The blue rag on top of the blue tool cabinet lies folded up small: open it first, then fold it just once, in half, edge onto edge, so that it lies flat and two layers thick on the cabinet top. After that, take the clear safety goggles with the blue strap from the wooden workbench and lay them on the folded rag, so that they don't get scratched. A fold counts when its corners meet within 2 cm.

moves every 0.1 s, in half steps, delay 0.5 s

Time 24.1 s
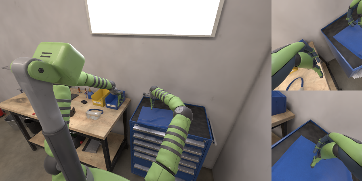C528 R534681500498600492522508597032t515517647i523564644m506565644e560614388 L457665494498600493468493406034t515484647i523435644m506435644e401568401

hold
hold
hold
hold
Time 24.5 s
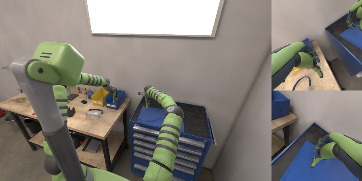C528 R526682505498600492523508597032t515517647i523564644m506565644e554616393 L449663498498600493467492406034t515484647i523435644m506435644e396569402

R503498497 L503500497
R505498496
hold
hold
L501498497
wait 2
R494508507
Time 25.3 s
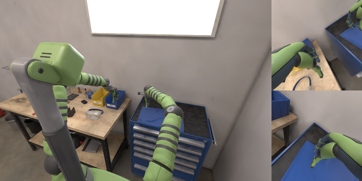C528 R527682504498600492523508597032t515517647i523564644m506565644e554616392 L449663498498600493467492406034t515484647i523435644m506435644e396569402

R490518519
R480536538
R475548552
R472554551502500499500
R480554542
R488546524
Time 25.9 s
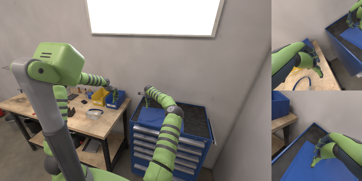C528 R527683505498600492523508597032t515517647i523564644m506565644e553618393 L449663498498600493467492406034t515484647i523435644m506435644e396569402

R495536510
R499522503
hold
Ri500502500
